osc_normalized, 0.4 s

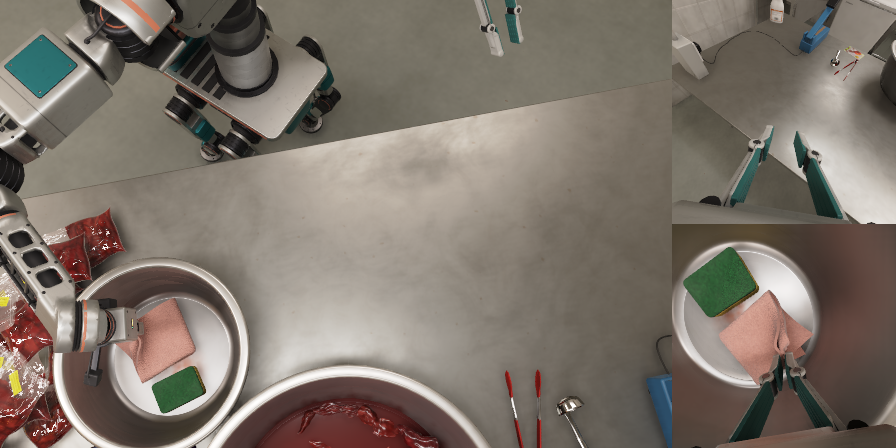R 362 -758 70, -3 3 -100, -75 -66 0, 5. L 686 93 303, 63 -22 -74, -33 -94 0, 36. Camera 748 -588 1219, -14 21 -97, 83 55 0

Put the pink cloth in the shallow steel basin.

[-0.035, -0.025, 0.000, -0.002, 0.002, -0.013, 0.74, 0.000, 0.000, 0.000, 0.000, 0.000, 0.000, 0.50]
